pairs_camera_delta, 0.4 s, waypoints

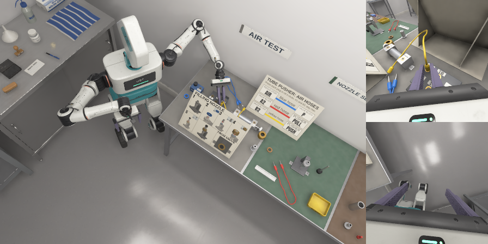R -329 17 1669, -8 44 90, -89 37 -26, 128. L 273 -139 1938, 9 98 19, -98 12 -15, 20. Base. Camera 2592, 8 -44 -90

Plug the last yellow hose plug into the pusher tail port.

R: position x=+0 y=+0 z=+0 | L: position x=+2 y=-51 z=-57 rotation rx=+0.4 ry=+0.3 rz=-0.1 grip=+15 | base forward=+0 left=+0 turn_left=+0.0
